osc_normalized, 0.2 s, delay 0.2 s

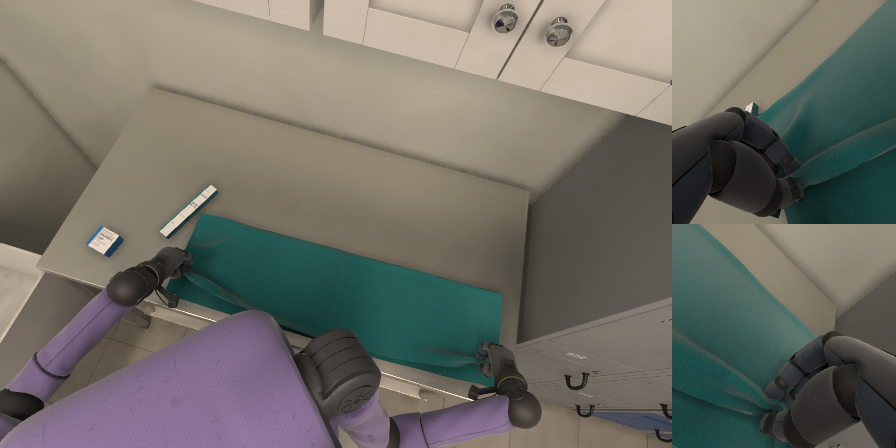R -96 -619 25, 4 -4 -100, 72 -69 6, 8, tips 17 23 106, 26 46 107, 7 46 107. L 452 -64 49, 4 -3 -100, -69 72 -5, 0, tips 16 -30 106, 26 -45 108, 7 -45 108. Camera 20 -188 1034, 34 -26 -91, -48 -87 7

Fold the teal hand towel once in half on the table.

[0.025, -0.023, 0.053, 0.000, 0.000, 0.000, 1.00, 0.008, 0.056, -0.039, 0.000, -0.036, -0.030, 0.000, -0.027, -0.014, 0.000, 0.000, 0.000, 0.000, 0.000, 0.000, 0.99, 0.000, 0.000, 0.000, 0.000, 0.000, 0.000, 0.000, 0.000, 0.000]
